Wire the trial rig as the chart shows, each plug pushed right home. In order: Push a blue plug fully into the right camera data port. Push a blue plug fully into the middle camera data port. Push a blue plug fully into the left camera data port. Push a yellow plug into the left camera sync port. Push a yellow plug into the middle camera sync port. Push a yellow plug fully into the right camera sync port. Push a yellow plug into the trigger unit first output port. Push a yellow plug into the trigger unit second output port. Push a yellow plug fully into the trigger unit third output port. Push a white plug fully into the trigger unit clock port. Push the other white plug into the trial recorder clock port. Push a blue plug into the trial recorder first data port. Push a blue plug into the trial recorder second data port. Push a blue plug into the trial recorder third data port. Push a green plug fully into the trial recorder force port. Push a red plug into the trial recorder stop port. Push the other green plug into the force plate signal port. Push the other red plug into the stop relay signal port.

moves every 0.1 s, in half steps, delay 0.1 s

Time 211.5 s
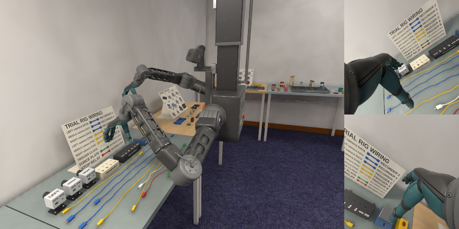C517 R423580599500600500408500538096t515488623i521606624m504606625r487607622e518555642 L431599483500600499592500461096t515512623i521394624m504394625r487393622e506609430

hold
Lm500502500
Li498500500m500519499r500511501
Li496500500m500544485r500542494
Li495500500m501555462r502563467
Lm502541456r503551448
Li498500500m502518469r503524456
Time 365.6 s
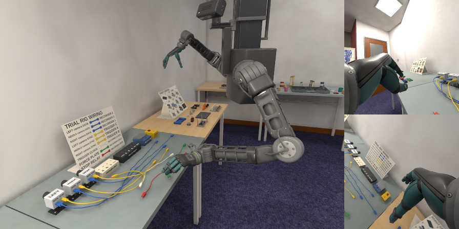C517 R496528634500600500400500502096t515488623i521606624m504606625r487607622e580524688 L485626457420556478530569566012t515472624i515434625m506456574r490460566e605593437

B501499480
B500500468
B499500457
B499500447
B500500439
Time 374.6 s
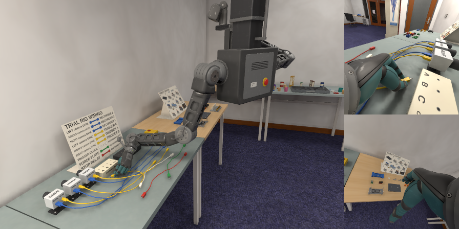C517 R602528677500600500439500579096t515488623i521606624m504606625r487607622e697524644 L411662511441577475465503594001t517466624i516445625m507456570r490460561e511606513

hold
Lm500500497r500499497
L503492497
L505476497
L505456497497504497500t501484495i503515494m500500497r500499498
L502440498493510494500t501490497i502510497
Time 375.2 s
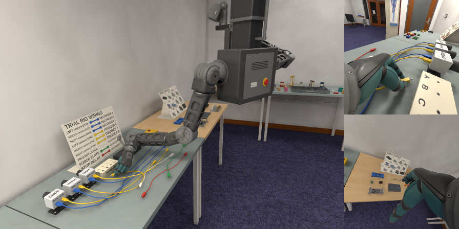C517 R603528677500600500439500579096t515488623i521606624m504606625r487607622e697524644 L412659510441577475465503594001t516466624i516445625m507456566r490459557e512606512

L498438498489516487500t500492498i501508498m500499498r500499499e503498470
L494448499484522482500t501492498i501509497m500499499r500499499
L490458500480526479500
L489466502480528479500
L489470504480528479500
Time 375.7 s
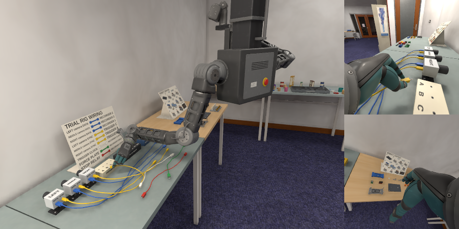C517 R603528677500600500439500579096t515488623i521606624m504606625r487607622e697524644 L411646510447581475483519597002t516467625i517444626m507455563r490457555e512606506

L487472501480528479500
L487472503480528479500
L485474503480528479500
L487478503480528479500
L487478503482528480500t502490497i501508497r500500501
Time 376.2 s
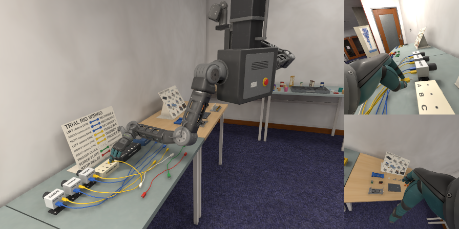C517 R603528677500600500439500579096t515488623i521606624m504606625r487607622e697524644 L408640510457585472512537592002t516467625i517444626m507455563r490457555e509603499

L487482503482528480500
L485484503482528480500e482484469
L485490503480528479500
L483492504480528479500
L485494505480528479500
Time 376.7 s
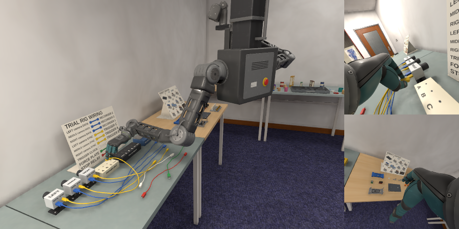C517 R602528677500600500439500579096t515488623i521606624m504606625r487607622e697523644 L405636511465587466541546579002t517466624i516444626m507455563r490457556e506600492

L485494505480528479500
L483496502482528480500
L483496504482528480500
L485496505482528480500
L485496505480528479500
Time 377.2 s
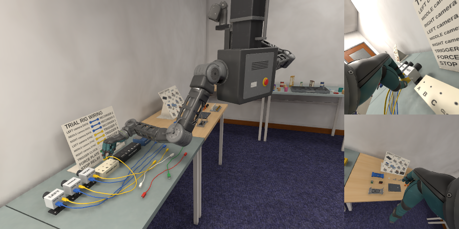C517 R603528677500600500439500579096t515488623i521606624m504606625r487607622e697524644 L401635512472587459566548557002t517466624i516444626m507455563r490457556e502596487

L485496505480528479500
L485496505480528479500
L485494505482528480500e479476477
L485494505482528480500e476474478
L485496505480528479500
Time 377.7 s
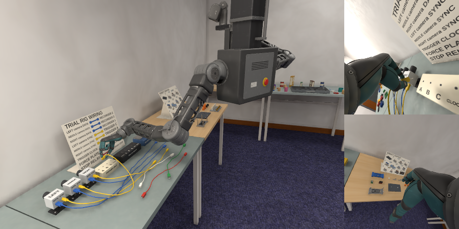C517 R603528677500600500439500579096t515488623i521606624m504606625r487607622e697524644 L398634512477583450586542530002t517466624i516444626m507455563r490457556e497591482

L485496505480528479500
L487498505481528477500
L485496505483528478500t501492498i501509497
L485496505482528480500
L487496505482528480500
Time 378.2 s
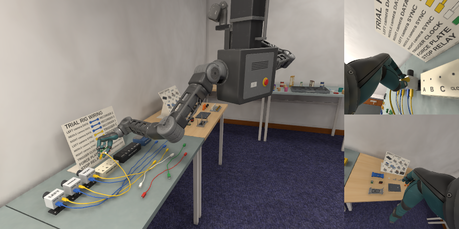C517 R603528677500600500439500579096t515488623i521606624m504606625r487607622e697524644 L394633513479578441596527502002t517466624i516444626m507455563r490457556e492585478

L489498504480528479500
L487498503480528479500
L487500503480528479500
L487498505482528480500
L489502504482528480500
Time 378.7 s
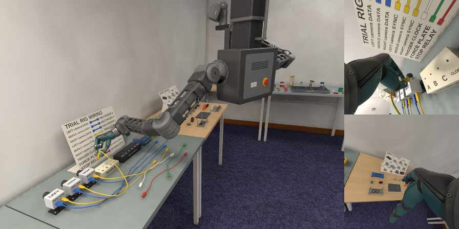C517 R603528677500600500439500579096t515488623i521606624m504606625r487607622e697524644 L391633514477571433596507474002t518466624i516444626m507455563r490457556e487579475

L489504504482526480500
L491518504484524482500
L493534503487518485500
L498546500492510490500
L498542500
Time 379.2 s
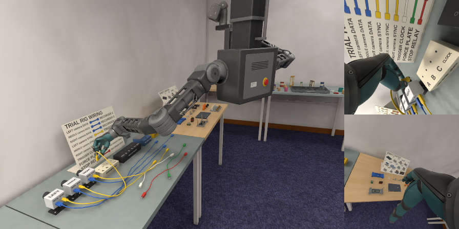C517 R603528677500600500439500579096t515488623i521606624m504606625r487607622e697524644 L388637514474565428589488456002t518466624i516444626m507455563r490457556e484575475

L500530500500502500500
hold
L500504500
hold
hold
